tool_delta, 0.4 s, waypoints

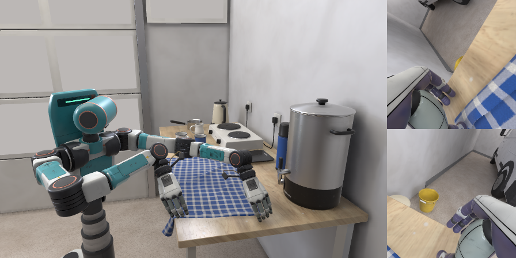R -46 520 778, 34 94 4, 21 -4 -98, 40, tips 15 20 122, 21 75 123, 4 75 123, -12 76 119, -28 77 107. L 241 582 829, 33 94 3, -7 -1 100, 41, tips 15 -19 122, 21 -79 123, 4 -72 123, -12 -73 119, -28 -77 107. Camera 1478, -1 28 96, 100 2 0

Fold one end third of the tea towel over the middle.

R500500500500500500499t500500500i500500500r500500500l500500500 L501502503501500500489t500494500i500504500m500508500r500508500l500508500
